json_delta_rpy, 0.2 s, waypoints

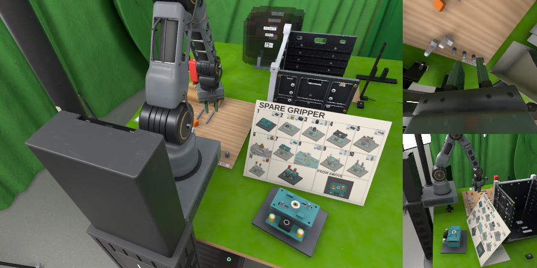R 376 3 190, 0 -1 -100, 51 -86 0, 27. Base. Camera -363 -300 851, 63 31 -71, 37 -93 -7

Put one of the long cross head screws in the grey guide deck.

{"arm": {"position": {"x": 9.6, "y": 46.8, "z": -68.4}, "rotation": {"roll": 0.5, "pitch": 0.1, "yaw": 1.0}}, "base": {"forward": 0.4, "left": 0.0, "turn_left": 0.0}}
